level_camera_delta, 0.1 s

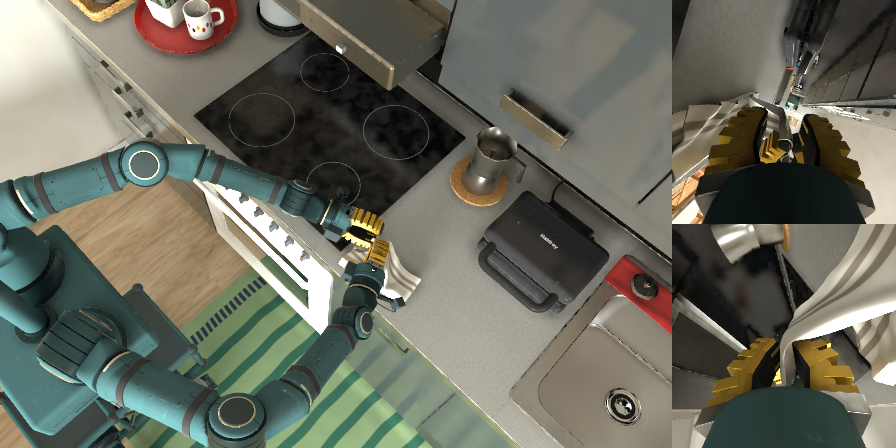R 137 1220 552, 32 14 94, -24 97 -6, 4. L 129 1237 597, 92 20 -34, 24 -97 7, 37. Camera 2226, 3 89 45, 100 -3 0

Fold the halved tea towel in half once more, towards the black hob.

R500500500500500500502 L504496493500500500499
